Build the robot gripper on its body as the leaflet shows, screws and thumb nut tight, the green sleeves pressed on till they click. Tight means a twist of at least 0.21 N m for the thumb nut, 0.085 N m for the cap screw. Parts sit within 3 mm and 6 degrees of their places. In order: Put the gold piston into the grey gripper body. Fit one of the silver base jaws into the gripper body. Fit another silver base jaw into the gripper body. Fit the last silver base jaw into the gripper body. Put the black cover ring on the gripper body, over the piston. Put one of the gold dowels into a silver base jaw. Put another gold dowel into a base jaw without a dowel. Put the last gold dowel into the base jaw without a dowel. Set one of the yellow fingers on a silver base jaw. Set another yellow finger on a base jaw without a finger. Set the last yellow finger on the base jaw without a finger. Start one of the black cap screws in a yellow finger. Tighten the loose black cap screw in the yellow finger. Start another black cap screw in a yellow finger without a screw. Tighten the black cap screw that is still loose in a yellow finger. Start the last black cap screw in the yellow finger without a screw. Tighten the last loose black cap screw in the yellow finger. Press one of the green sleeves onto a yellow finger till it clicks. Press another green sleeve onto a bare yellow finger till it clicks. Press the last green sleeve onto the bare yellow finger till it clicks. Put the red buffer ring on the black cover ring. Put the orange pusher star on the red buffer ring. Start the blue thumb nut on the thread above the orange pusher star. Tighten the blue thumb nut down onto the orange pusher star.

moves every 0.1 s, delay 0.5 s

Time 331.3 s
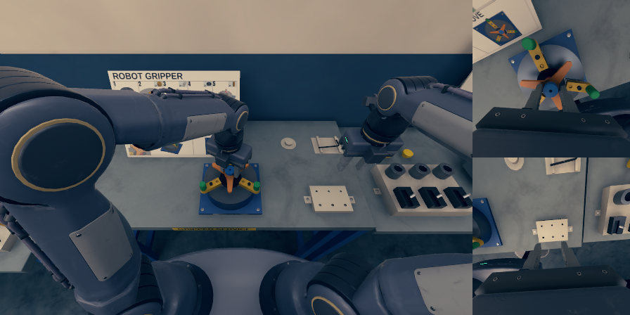C555 R574619326500600500600500501040e580534252 L494635332500600500593500462036e457533278 E500554

L499500499500445500500
L499499499501445500500
L499499499501444500500
L499500499500446500500
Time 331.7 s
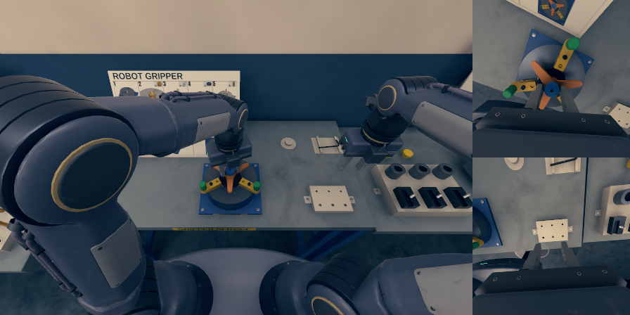C555 R574619326500600500600500501040e580534252 L494635332500600500591500542036e464533274 E500554

L499500499500445500500e526508489
L499500499500448500500
L500500499500468500500
L499500499500487500500
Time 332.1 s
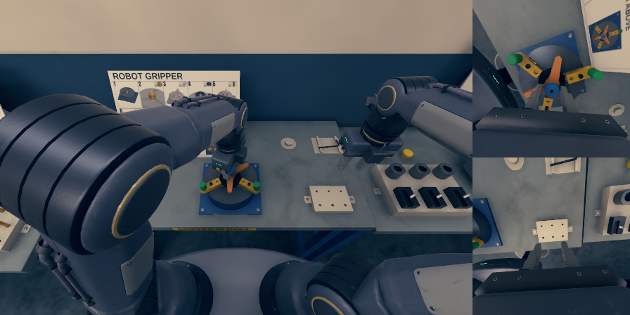C555 R574619326500600500600500501040e580534252 L494635332500600500531500595036e472534270 E500554

hold
L499499499501501500464
hold
hold
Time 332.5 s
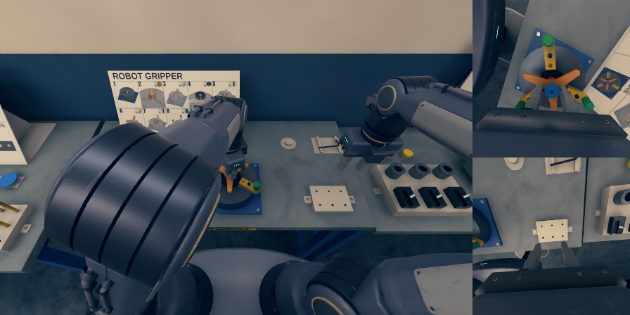C555 R574619326500600500600500501040e580534252 L494635332500600500458500591036e482537266 E500554

hold
hold
hold
hold
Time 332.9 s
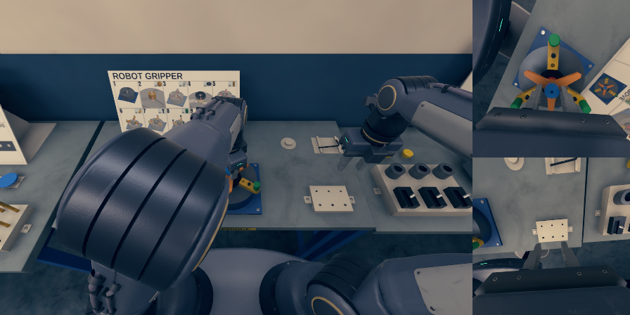C555 R574619326500600500600500501040e580534252 L494635332500600500454499589036e484537265 E500554

hold
L500500497499522500500
L500500497499544500500
L500500497499554500500
L500500497499555500500
L500500497499554500500
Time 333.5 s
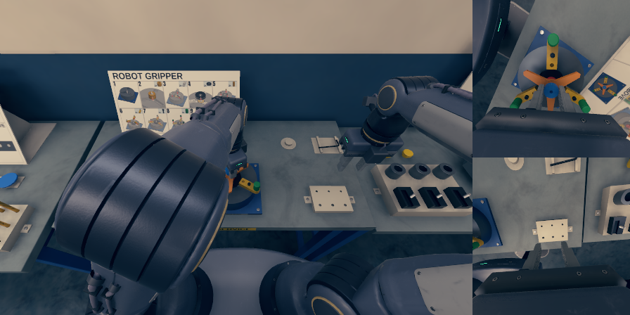C555 R574619326500600500600500501040e580534252 L494635333499600501454499589028e484537265 E500554

L500500497499555500500
L500500497499555500500e481497510
L500500497499555500500
L500500497499555500500
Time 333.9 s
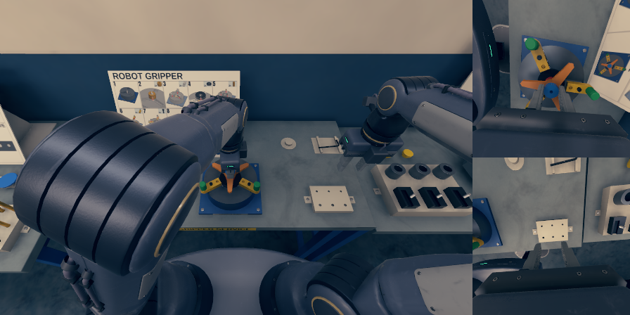C555 R574619326500600500600500501040e580534252 L494635333499600501502499600028e477535268 E500554

L500500497499555500500
L499500497499554501500
L499500497499555501500
L499500497499555501500
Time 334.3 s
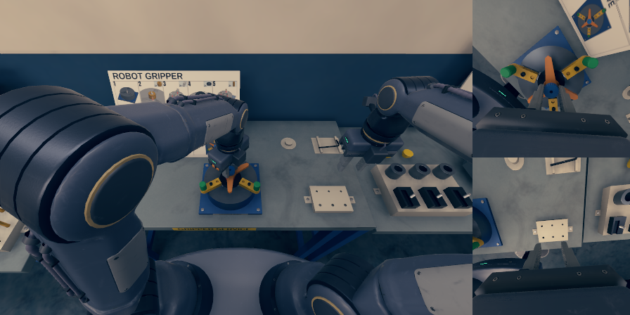C555 R574619326500600500600500501040e580534252 L494635333500600501572499569028e468533272 E500554

L499500497499554501500e489502508
L499500497499554501500
L499500497500554501500
L499500497500555501500
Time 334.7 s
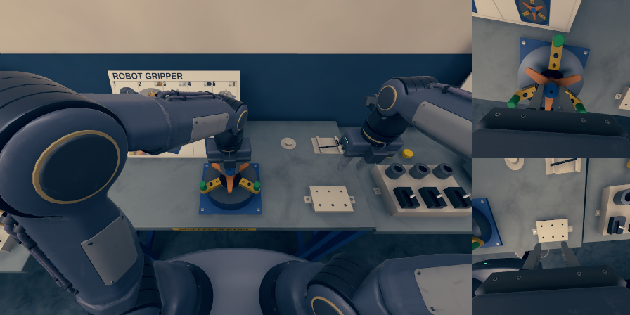C555 R574619326500600500600500501040e580534252 L494635333500600501600500497028e460533276 E500554

L499500497500555501500
L499500497500554501500
L499500497500553501500
L499500497500542501500
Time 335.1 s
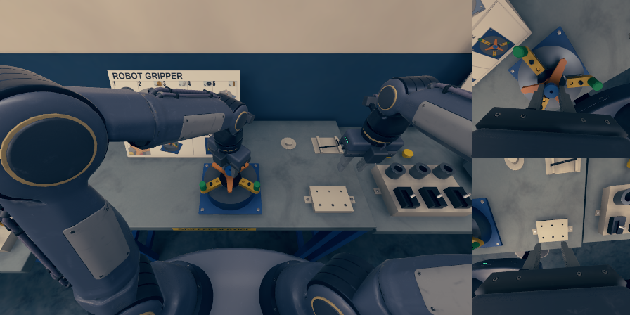C555 R574619326500600500600500501040e580534251 L494635333501600501568500427028e454533280 E500554

L499500497500529500500e498500503
L499500497500524500500
L499500497500523500500
L499500497500522500500
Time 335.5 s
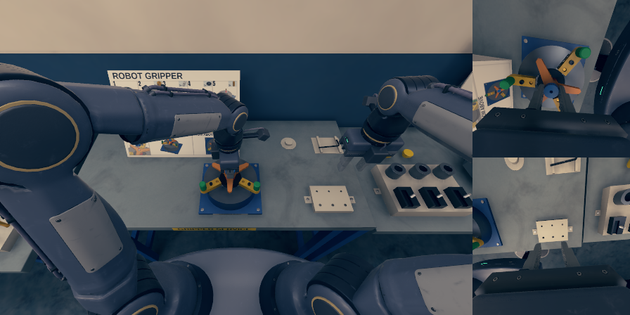C555 R574619325500600500600500501040e580534251 L494635333500600500496500400028e449534283 E500554

L499500497500522500500
L499499497500522500500
L499499497500522500500
L499499497500516500500
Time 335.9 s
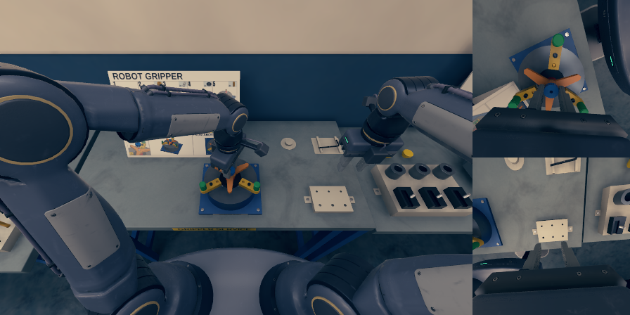C555 R574619325500600500600500501040e580534252 L494635333500600500449500414028e447535285 E500554

L499499497500511500500
L499499499500496500500
hold
hold
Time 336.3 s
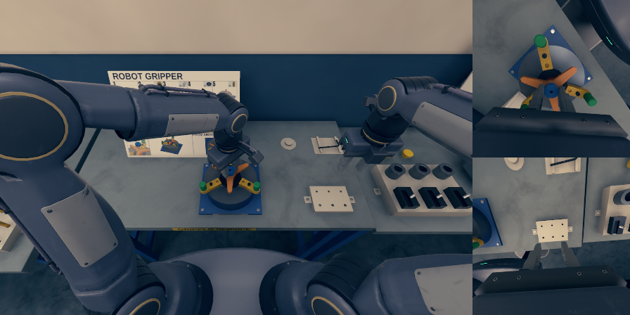C555 R574619325500600500600500501040e580534251 L494635332500600500425500434028e445536286 E500554

hold
hold
L499499499500509500500
L499500499500516500510
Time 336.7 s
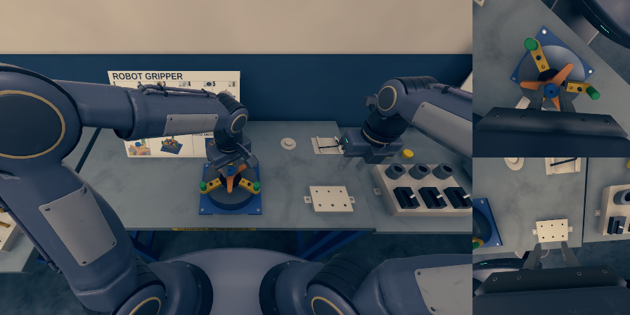C555 R574619325500600500600500501040e580534251 L494635333500600500418500443028e444536287 E500554

L499500499500514500508
hold
hold
hold
hold
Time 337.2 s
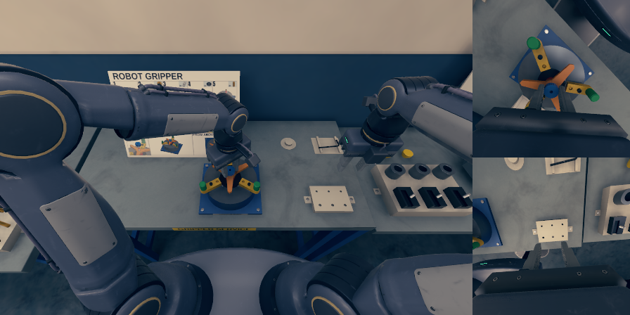C555 R574619326500600500600500501040e580534252 L494635333500600500417500444028e444536287 E500554

hold
hold
L499485499500499500500
L495473498500497500504
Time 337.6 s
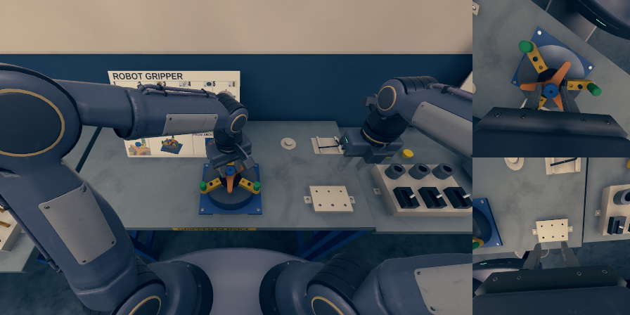C555 R574619326500600500600500501040e580534252 L494635333500600500411500455036e444536288 E500554

L479473497500486500500
L461481496500474500500
L451487495500467500500
L449491494500466500500
L448492494500465500500
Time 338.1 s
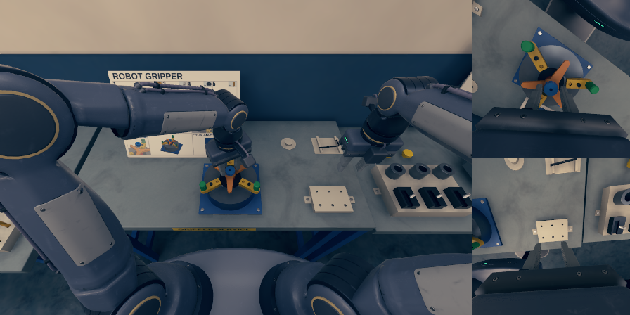C555 R574619326500600500600500501040e580534252 L494631333500600500411500454036e443536287 E500554

L448492494500465500500
L448492494499465500500
L448492494499465500500
L449492494500465501500
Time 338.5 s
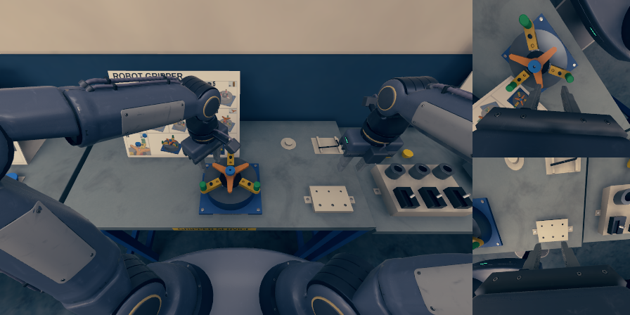C555 R574619326500600500600500501040e580534252 L478624331500600500435500424040e434533277 E500554

L449492494500465501500
L448492494500465501500
L448492494500465500500
L448492495500465500500
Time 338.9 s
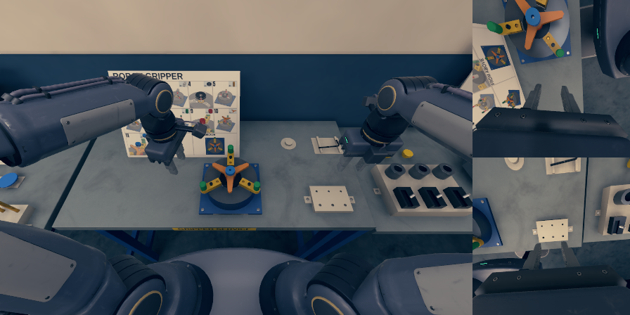C555 R574619326500600500600500501040e580534252 L456621329501600500482500402040e425533264 E500554

L452493495500467501500
L463501496499474501500
L475508497500483500500
L488509498500492500500
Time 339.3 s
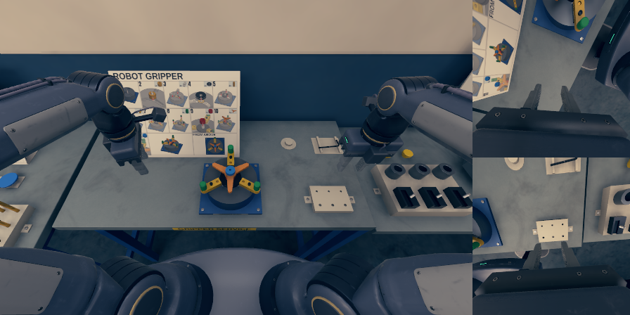C555 R574619326500600500600500501040e580534252 L434618327500600500533500406040e420534255 E500554

L497505498
L500502499
hold
L501500499
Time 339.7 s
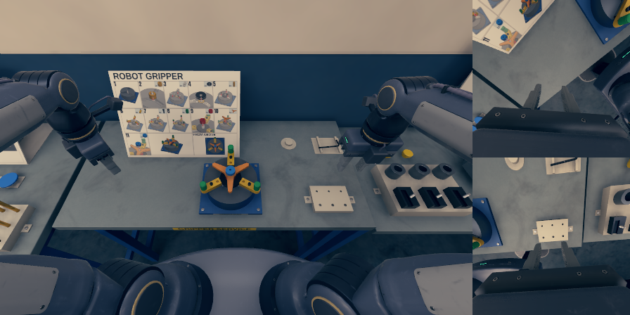C555 R574619326500600500600500501040e580534252 L416617325501600500570499428040e419534250 E500554

hold
hold
hold
hold
L501500500
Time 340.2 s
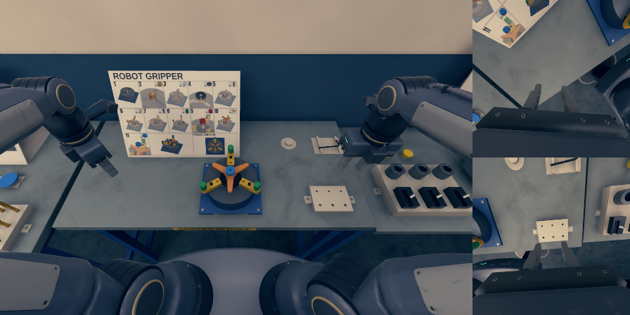C555 R574619326500600500600500501040e580534252 L414619325500600500573500431040e420534251 E500554

hold
hold
hold
hold
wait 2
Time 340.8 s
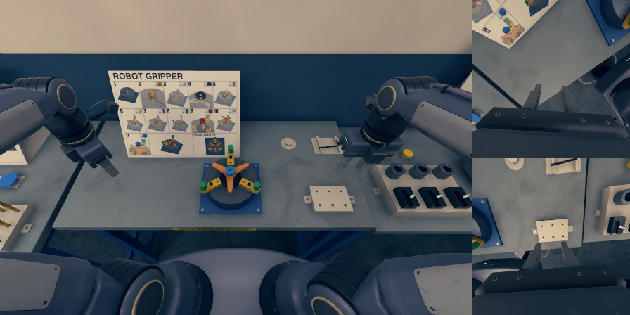C555 R574619326500600500600500501040e580534252 L414619325500600500573500431040e420534251 E500554

hold
hold
hold
hold
